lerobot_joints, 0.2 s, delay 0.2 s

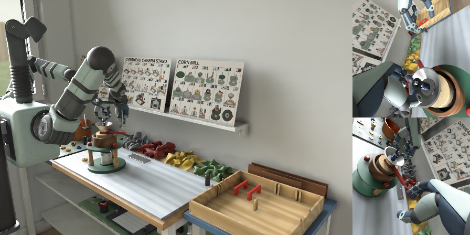R joints 161 31 34 127 21 -13 -38, 432 -98 283, 0 0 -100, 74 67 0, 39, tips 13 13 105, 20 65 106, 5 65 105, -8 34 55. L joints 144 36 52 121 36 -10 -45, 454 81 264, 0 0 -100, -71 70 0, 8, tips 14 -24 91, 15 -53 92, 5 -37 57, -8 -35 51. Torso joints 786. Base. Camera -375 -1211 657, 70 66 -25, 68 -73 -1
{"right_j1.pos": 160.7, "right_j2.pos": 31.1, "right_j3.pos": 34.3, "right_j4.pos": 126.8, "right_j5.pos": 21.5, "right_j6.pos": -13.2, "right_j7.pos": -38.0, "right_grip.pos": 49, "right_thumb_x.pos": 12.6, "right_thumb_y.pos": 13.2, "right_thumb_z.pos": 104.5, "right_index_x.pos": 20.2, "right_index_y.pos": 65.0, "right_index_z.pos": 105.5, "right_middle_x.pos": 5.0, "right_middle_y.pos": 65.4, "right_middle_z.pos": 105.0, "right_ring_x.pos": -8.3, "right_ring_y.pos": 33.6, "right_ring_z.pos": 55.5, "left_j1.pos": 143.6, "left_j2.pos": 36.3, "left_j3.pos": 52.0, "left_j4.pos": 121.1, "left_j5.pos": 36.0, "left_j6.pos": -10.1, "left_j7.pos": -45.1, "left_grip.pos": 11, "left_thumb_x.pos": 14.0, "left_thumb_y.pos": -24.0, "left_thumb_z.pos": 90.6, "left_index_x.pos": 15.1, "left_index_y.pos": -52.9, "left_index_z.pos": 92.2, "left_middle_x.pos": 5.0, "left_middle_y.pos": -37.2, "left_middle_z.pos": 56.8, "left_ring_x.pos": -8.4, "left_ring_y.pos": -34.6, "left_ring_z.pos": 50.6, "t1.pos": 785.5, "forward.pos": 0.0, "left.pos": 0.0, "turn_left.pos": 0.0}

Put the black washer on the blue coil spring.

{"right_j1.pos": 160.7, "right_j2.pos": 31.1, "right_j3.pos": 34.3, "right_j4.pos": 126.8, "right_j5.pos": 21.5, "right_j6.pos": -13.2, "right_j7.pos": -38.0, "right_grip.pos": 49, "right_thumb_x.pos": 12.6, "right_thumb_y.pos": 12.9, "right_thumb_z.pos": 104.5, "right_index_x.pos": 20.2, "right_index_y.pos": 64.5, "right_index_z.pos": 105.5, "right_middle_x.pos": 5.0, "right_middle_y.pos": 64.9, "right_middle_z.pos": 105.0, "right_ring_x.pos": -8.3, "right_ring_y.pos": 33.8, "right_ring_z.pos": 54.9, "left_j1.pos": 142.8, "left_j2.pos": 36.3, "left_j3.pos": 51.5, "left_j4.pos": 121.9, "left_j5.pos": 35.5, "left_j6.pos": -8.7, "left_j7.pos": -45.1, "left_grip.pos": 6, "left_thumb_x.pos": 13.9, "left_thumb_y.pos": -26.2, "left_thumb_z.pos": 88.9, "left_index_x.pos": 14.8, "left_index_y.pos": -49.5, "left_index_z.pos": 90.1, "left_middle_x.pos": 5.0, "left_middle_y.pos": -36.5, "left_middle_z.pos": 56.2, "left_ring_x.pos": -8.4, "left_ring_y.pos": -34.6, "left_ring_z.pos": 50.7, "t1.pos": 785.5, "forward.pos": 0.0, "left.pos": 0.0, "turn_left.pos": 0.0}
